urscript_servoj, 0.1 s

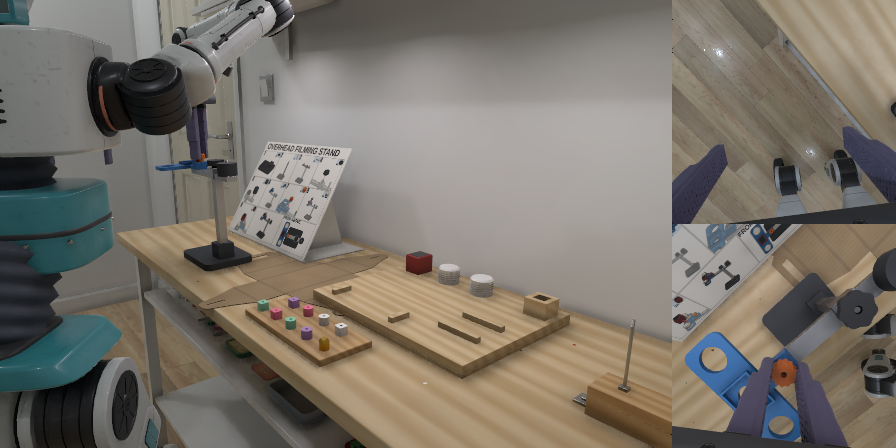R joints -50 146 56 91 122 -82 152, 488 -204 258, 1 -1 -100, -96 29 -1, 25. L joints 88 17 -64 79 83 -115 59, 508 92 246, 0 0 -100, 0 -100 0, 128. Torso joints 317. Base. Camera -729 -469 359, 97 -5 -23, -6 -100 -1
servoj([-0.8660, 2.5565, 0.9772, 1.5817, 2.1284, -1.4383, 2.6519]) # right
rq_move(205) # right
servoj([1.5381, 0.3029, -1.1089, 1.3725, 1.4421, -2.0067, 1.0341]) # left
rq_move(0) # left
set_torso([0.317])
set_base([0.000, 0.000, 0.0000])

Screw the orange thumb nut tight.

servoj([-0.8728, 2.5555, 0.9820, 1.5721, 2.1304, -1.4483, 2.6105]) # right
rq_move(177) # right
set_base([0.000, 0.000, -0.0002])
